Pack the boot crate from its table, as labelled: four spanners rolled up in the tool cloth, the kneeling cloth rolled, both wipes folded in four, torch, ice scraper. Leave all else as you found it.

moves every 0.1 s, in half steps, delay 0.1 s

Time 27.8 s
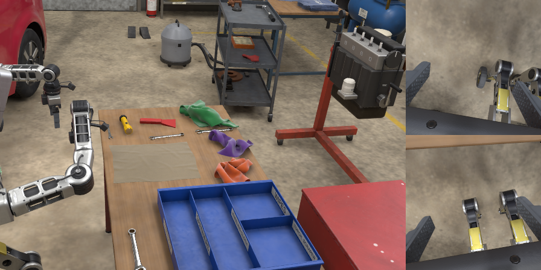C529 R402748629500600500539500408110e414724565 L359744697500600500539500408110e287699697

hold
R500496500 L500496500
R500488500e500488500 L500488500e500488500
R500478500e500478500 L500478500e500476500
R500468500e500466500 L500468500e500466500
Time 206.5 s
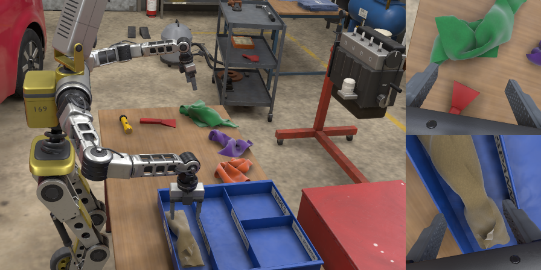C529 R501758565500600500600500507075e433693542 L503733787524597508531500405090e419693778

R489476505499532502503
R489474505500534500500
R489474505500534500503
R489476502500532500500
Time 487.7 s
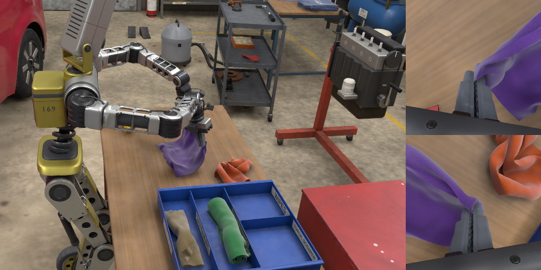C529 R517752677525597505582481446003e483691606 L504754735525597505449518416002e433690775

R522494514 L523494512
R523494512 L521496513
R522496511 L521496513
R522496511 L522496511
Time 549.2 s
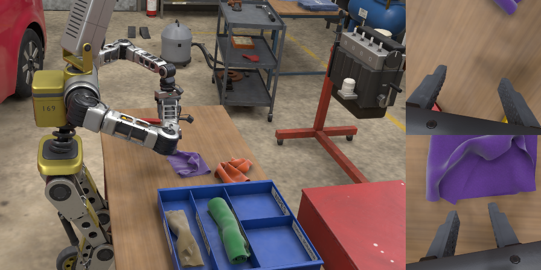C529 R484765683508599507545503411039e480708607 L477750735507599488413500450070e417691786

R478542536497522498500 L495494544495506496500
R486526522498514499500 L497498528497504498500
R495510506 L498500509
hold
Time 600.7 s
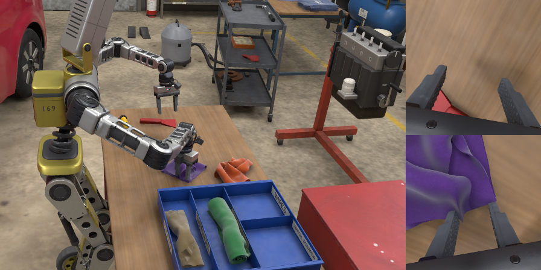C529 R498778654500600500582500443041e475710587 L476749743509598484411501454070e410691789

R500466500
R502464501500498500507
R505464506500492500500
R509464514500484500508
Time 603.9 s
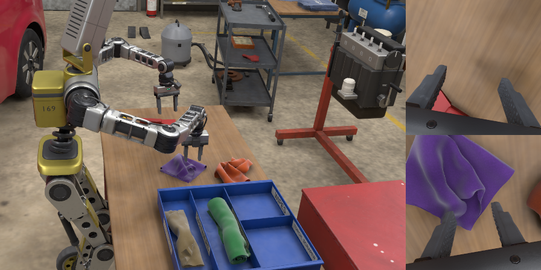C529 R507766669499600500597501523048e481704603 L476749743509598485411501454070e410691789

R507522518500468500496
R508522516500470500500
R505524514500474500500
R501528508500484500500
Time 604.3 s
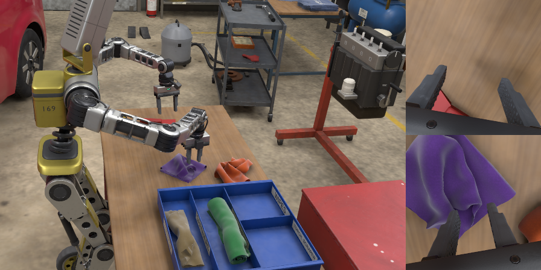C529 R509771673499600500589501546037e481706607 L476749743509598485411501454070e410691789

R500530503501492498500
R500530500501496498500
R500528500500496500500
R499520502
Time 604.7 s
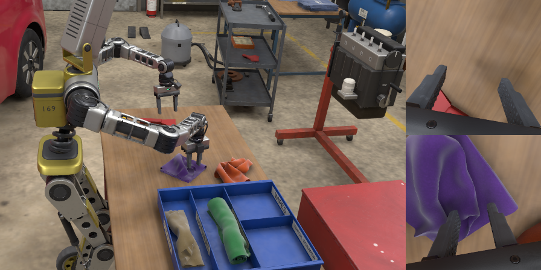C529 R509777674500600500585500553037e480709609 L476749743509598484411501454070e410691789

hold
hold
R500498500500500500490
hold
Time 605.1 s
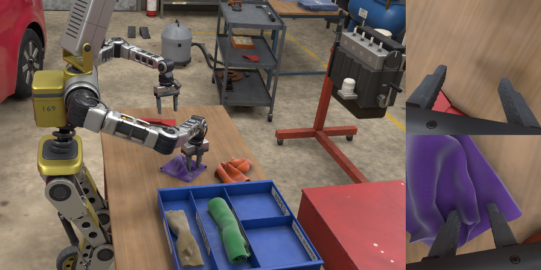C529 R509780674499600500584500554037e479710610 L476749743509598484411501454070e410691789

hold
hold
R500500500500500500492
hold
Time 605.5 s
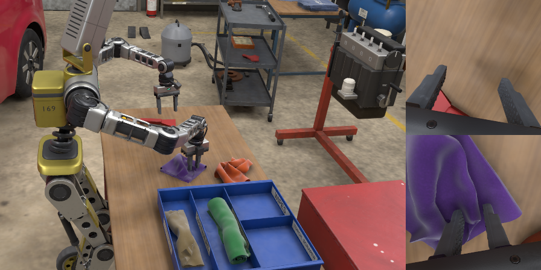C529 R509780674499600500584500554019e479710610 L476749743509598484411501454070e410691789

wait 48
R500500500500500500491
hold
hold
hold
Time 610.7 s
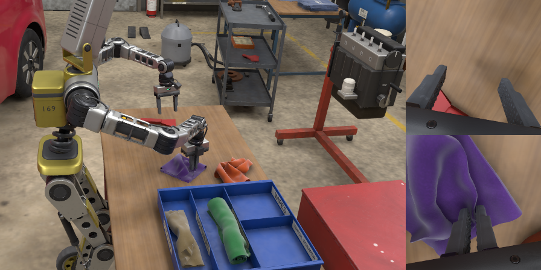C529 R509780674499600500584500554009e479710610 L476749743509598484411501454070e410691789

R500500500500500500495
hold
hold
hold
hold
R500502500500500500490
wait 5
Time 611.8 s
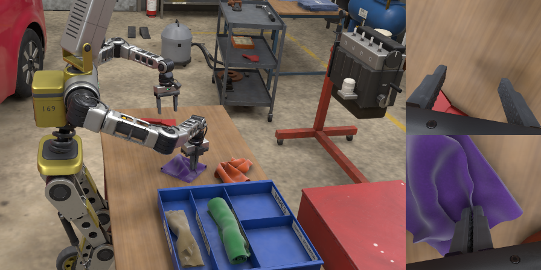C529 R509780674499600500584500554003e479710610 L476749743509598484411501454070e410691789

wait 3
R503494500501496498500
R506488499501492498500
R509484502500490500500
R509484502500490500500
R512488504500486500500e502486504
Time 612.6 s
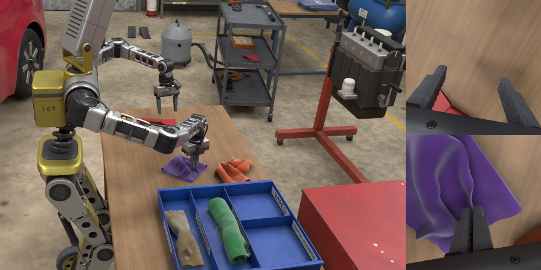C529 R510778674500600500581500558003e480709610 L476749743509598484411501454070e410691789

R514494505500480500500e501490508
R517498507500478500500e501492513
R520498507500478500500
R518500506500480500500
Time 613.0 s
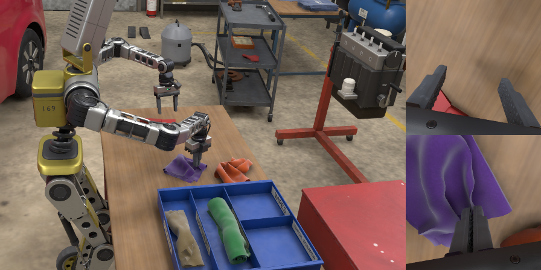C529 R513776675500600500573500568003e480707612 L476749743509598484411501454070e410691789

R515504506500480500500
R515506503501480498500
R514508505501480498500
R514510505500480500500
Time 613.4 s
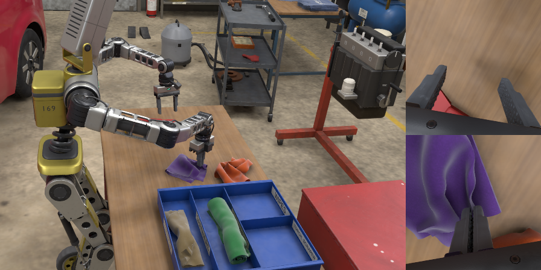C529 R516776676500600501562500578003e480706615 L476749743509598484411501454070e410691789

R512510507500482500500
R509506504500488500500
hold
hold
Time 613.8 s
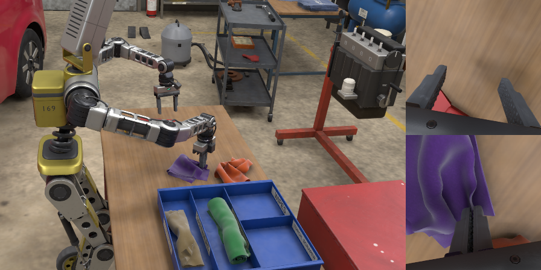C529 R519778677500600501552500585003e480707618 L476749743509598484411501454070e410691789

hold
R494498495500508500500
R488496493498516499500
R486494492498518499500
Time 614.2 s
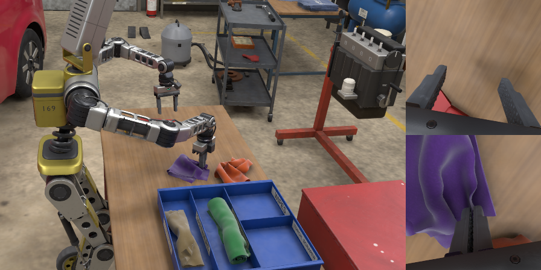C529 R518778677500600500555500583003e480707618 L476749743509598484411501454070e410691789

R485494494500518500500
R485496494500518500500
R485498494499518502500
R485500494499518502500
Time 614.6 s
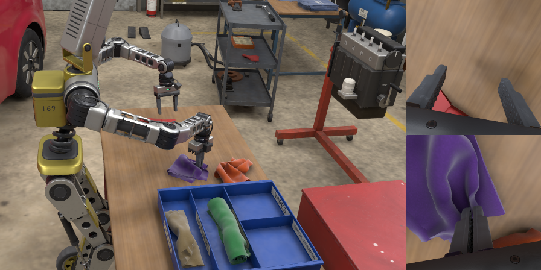C529 R515777676501600500566499575003e480707614 L476749743509598484411501454070e410691789

R485500494500518500500
R485502494500518500500
R485502494500520500500
R483504493500520500500
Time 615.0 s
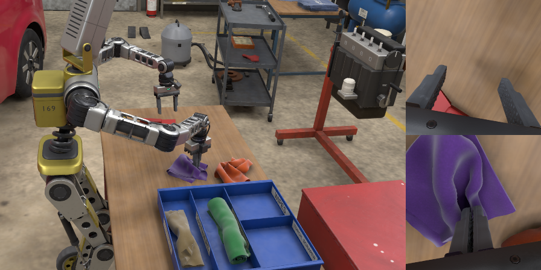C529 R511777674500600500575500566003e480708611 L476749743509598484411501454070e410691789

R485504494500520500500e499500487
R485506497502520501500e500498490
R487508498502518501500
R491506498500512500500
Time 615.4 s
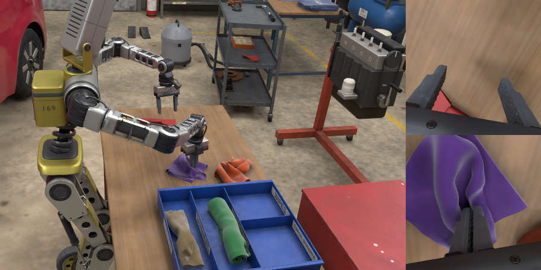C529 R508778673500600500584499554003e480708609 L476749743509598484411501454070e410691789

hold
hold
hold
R494484505499496502500 L501498506
R488468513499492502500 L502498511
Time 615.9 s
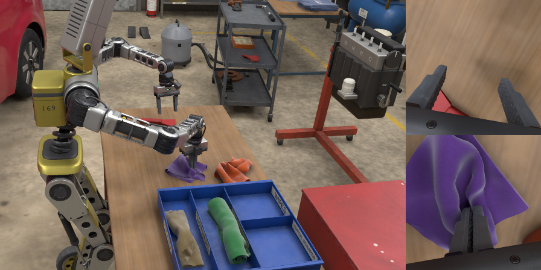C529 R507778673501600500586499551003e480708608 L476749743509598484411501454070e410691789

R487460521500490500500 L502498514
R486462522502490501500 L503498512
R485462521502490501500 L505498511
R483464520499488502500 L503500510
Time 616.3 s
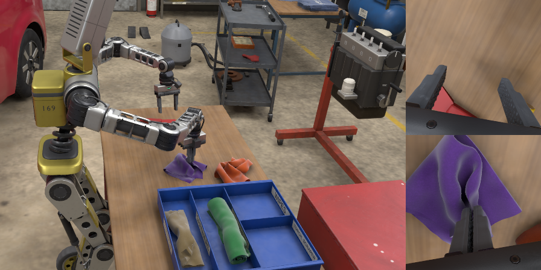C529 R505771677500600500582500557003e481705610 L477749746509598484411501454070e409690789

R479468522499488502500 L502500511
R472472524500490500500 L502500511
R471474523500490500500 L502498511
R471474523500490500500 L502498511
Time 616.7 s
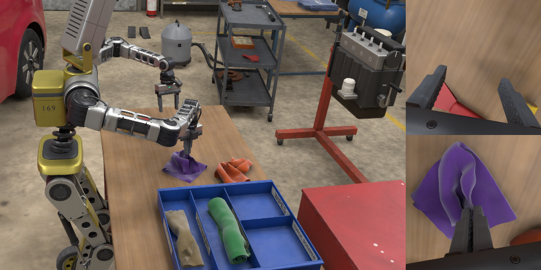C529 R500764681499600500578500563003e481703612 L477749748509598484411501454070e408690789

R471476523500488500500 L503498512
R469476525500488500500 L505498511
R471476523500488500500 L505498511
R468478524500488500500 L502498511
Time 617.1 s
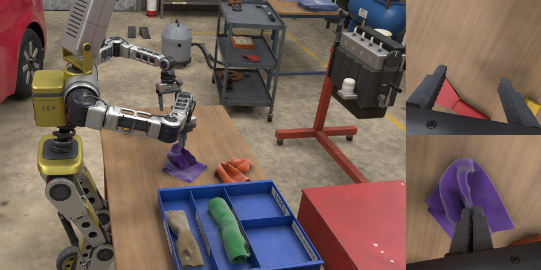C529 R494759686500600500572500569003e482700616 L478748750509598484411501454070e408690789

R468492524502490501500 L502498511
R466508522502492501500 L503498510
R463516523499494502500 L503498510500500503500
R465516524500492500500e496502522 L502498511
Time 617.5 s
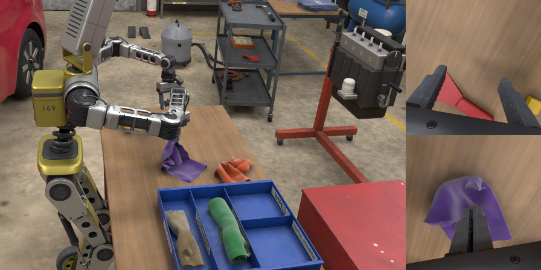C529 R487757692499600500567500574003e481700619 L479748752509598484411501454070e408690789

R465516524500492500500 L502500511
R466516522500492500500 L503500510
R463518523500494500500 L503500510
R466522522500494500500 L503500512
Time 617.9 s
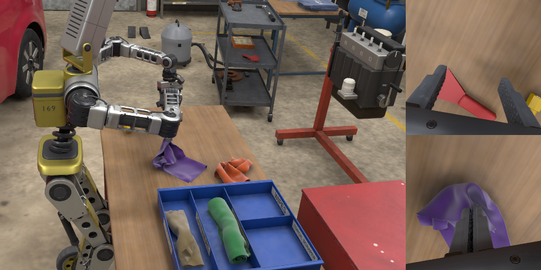C529 R480760697499600500563501578003e480701625 L479748755508599485411500454070e408690789

R470528518 L502500514
R475534514 L502498511
R479540512 L503498510
R480538510 L503498510
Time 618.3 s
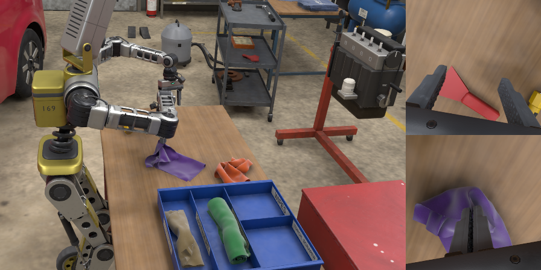C529 R473766701499600500561501579003e478705629 L480748757508599485411500454070e408690790

R488524506
hold
L500500500
hold
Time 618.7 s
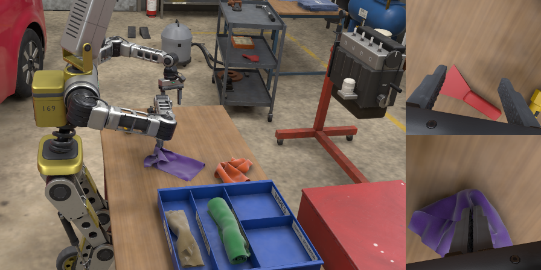C529 R471772702499600500561500579003e477708631 L480747758508599485411500454070e408690790

R500500500500500500514
R500500500500500500511
hold
hold
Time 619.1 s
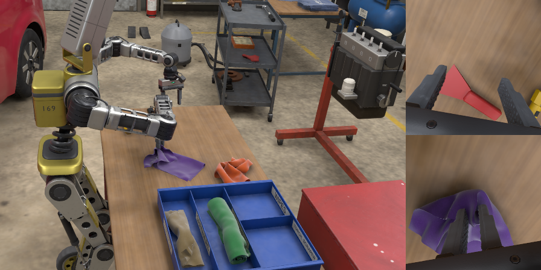C529 R471772702499600500561500579014e477708631 L480747758508599485411500454070e407690790

R500500500500500500512
hold
hold
hold
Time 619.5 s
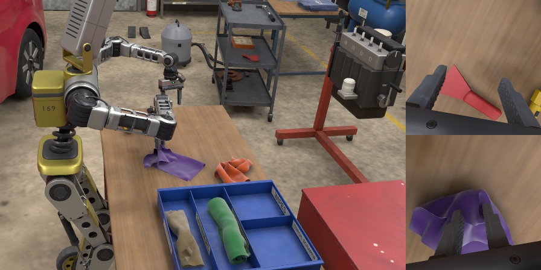C529 R471772702499600500561500579026e477708631 L480747758508599485411500454070e407690790

R500496500500500500504
R500486500
R504472498500502500507
R512464487500512500500
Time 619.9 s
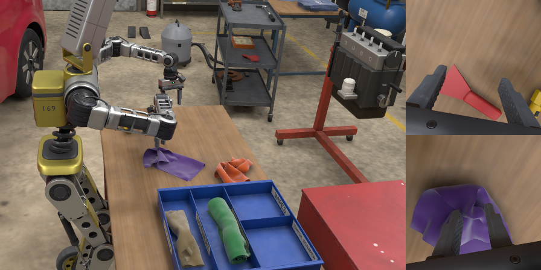C529 R471770702499600500561500579037e477707631 L480747758508599485411500454070e407690790

R523462475500526500507
R531462468500532500500
R531462468500532500506
R529464467498532499500
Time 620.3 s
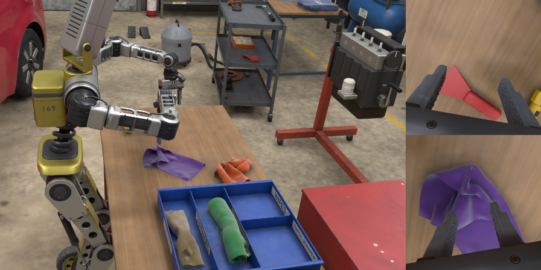C529 R476761697499600500574500567050e479704626 L480747758508599485411500454070e407690790

R529470467498534499500
R529486471500534500500
R529502474500532500500e505494474
R528508476500532500500
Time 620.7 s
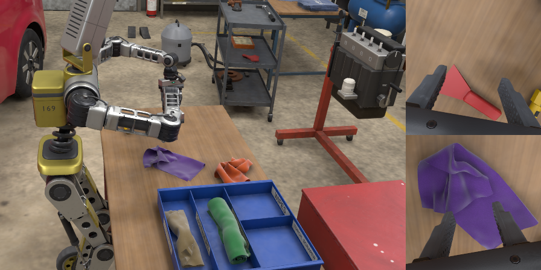C529 R482757690500600500588500547050e481702619 L480747758508599485411500454070e407690790

R527506477500532500500
R527506477500532500500
R527508477500534500500
R527508477500534500500
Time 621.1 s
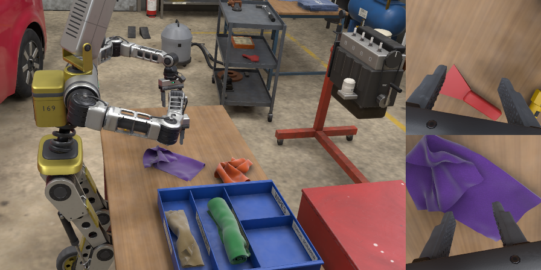C529 R488758685500600500597500524050e481702614 L480747758508599485411500454070e407690790

R527508477500532500500
R528508476500532500500
R528506476500532500500
R528506476500532500500
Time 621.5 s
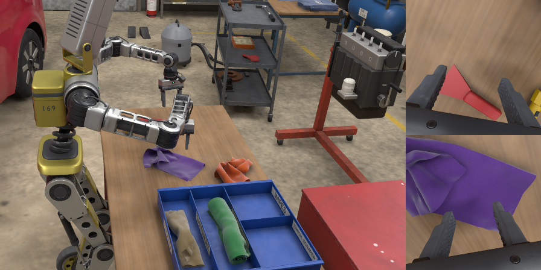C529 R493760680500600500600500500050e481703609 L480747758508599485411500454070e407690790

R528506476500532500500
R527508477500532500500
R527508477500534500500
R527508477500534500500
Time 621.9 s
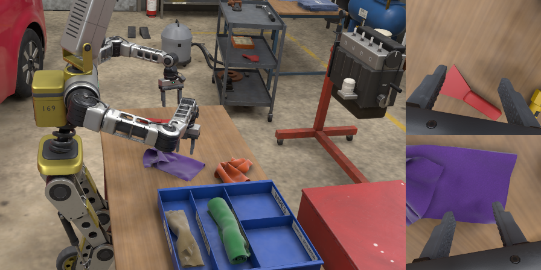C529 R499761675500600500597500476050e481704605 L480747758508599485411500454070e407690790

R528506476500532500500
R528506476500532500500
R527506477498530499500
R517506487498518499500
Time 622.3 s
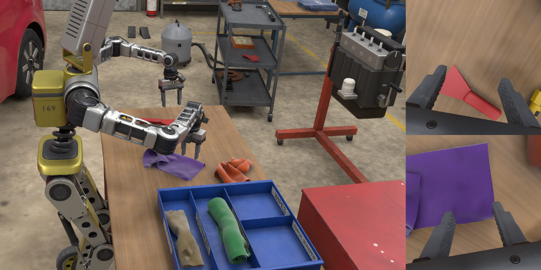C529 R505763670500600500588500453050e480705602 L480747758508599485411500454070e407690790

R505502496500506500500
hold
hold
R499518504e501500506
R496536509500502500500
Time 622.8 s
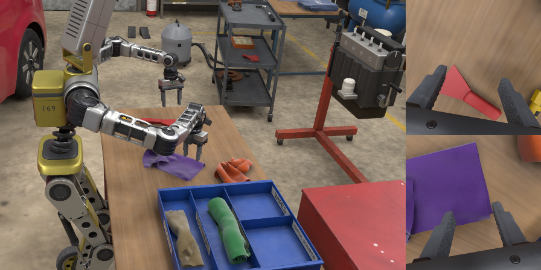C529 R506763669500600500586500448050e480705601 L480747758508599485411500454070e407690790

R493542512
R493542512
R493542510
R494540508
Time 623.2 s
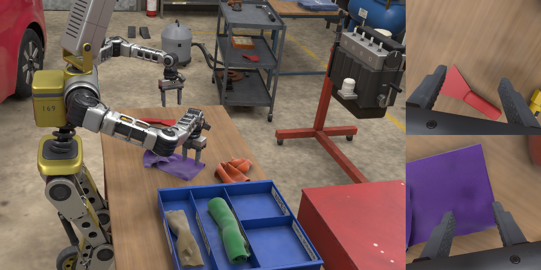C529 R505771671500600500585500448050e479708604 L480747758508599485411500454070e407690790

R498542503
R499540502
R500526500
hold
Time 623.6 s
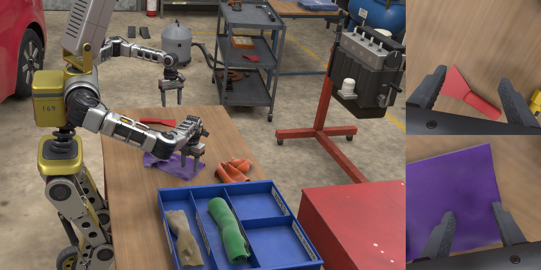C529 R504780672500600500585500448050e478713606 L480747758508599485411500454070e407690790

hold
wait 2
R500500500
R500504500
R500506500
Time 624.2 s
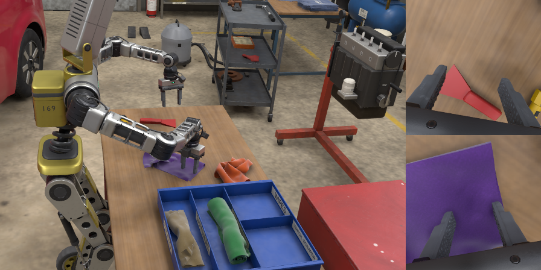C529 R504781672500600500585500448050e478713606 L480747758508599485411500454070e407690790

R500508500
R500508500
R500510500
R498510499500500500492
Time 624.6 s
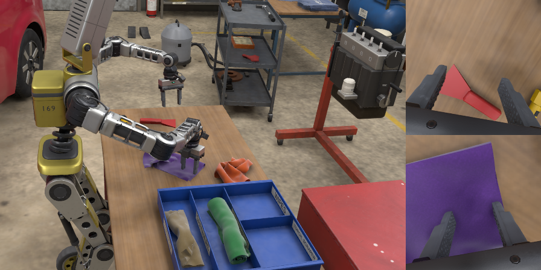C529 R504782672500600500585500448050e478713606 L480747758508599485411500454070e408690790

R497510500
R494508501500500500495
R492508501
R490508503500500503494
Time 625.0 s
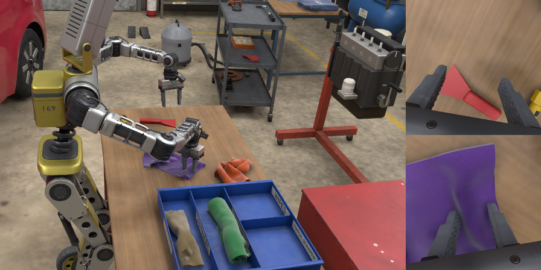C529 R504782672502600500585499448037e478714606 L480747758508599485411500454070e407690790

R490508503
R490508503499500502495
R490510503
R490508503500500503494
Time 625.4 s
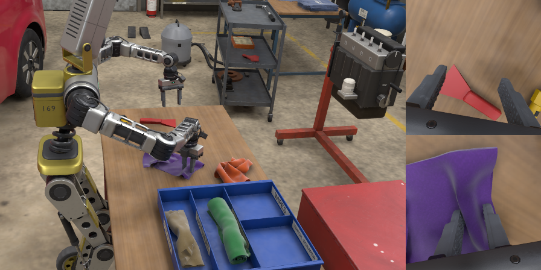C529 R503782673501600500585499447027e478714606 L480747758508599485411500454070e407690790

R489508505
R490508503500500503494
R489508505
R490510503500500500495
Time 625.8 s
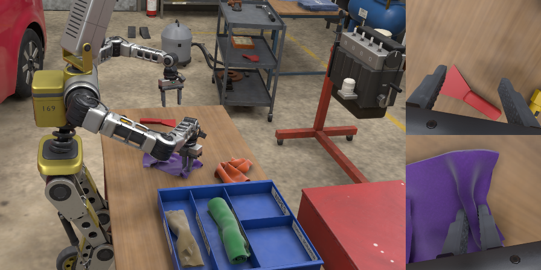C529 R502782674501600500585500447015e478714607 L480747758508599485411500454070e407690790

R490508503
R490508503500500503494
R489510505
R489508505499500502495
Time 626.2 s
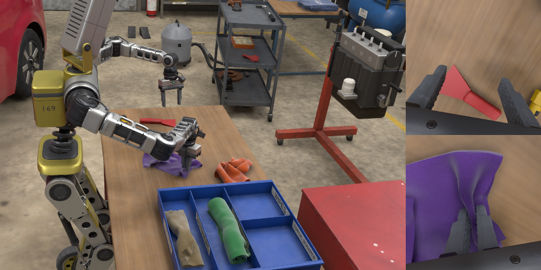C529 R501782674501600500585499447010e478714607 L480747758508599485411500454070e407690790

R489508505499498502495
R490508503500498503495
hold
hold
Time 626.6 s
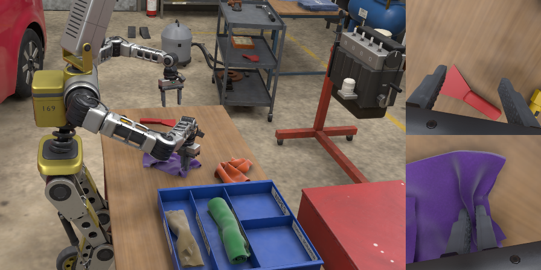C529 R500782675501600500585499448009e477714607 L480747758508599485411500454070e407690790

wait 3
R490482503501496498500
R486456505500490497500
R490440507501486496500
R491438508501486496500
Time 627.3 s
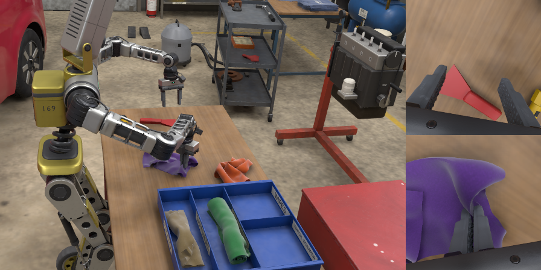C529 R498778675502600500587498450004e478713606 L480747758508599485411500454070e407690790

R489440505501486496500
R489440505501486496490
R488440506501486496500
R489442505499486494500
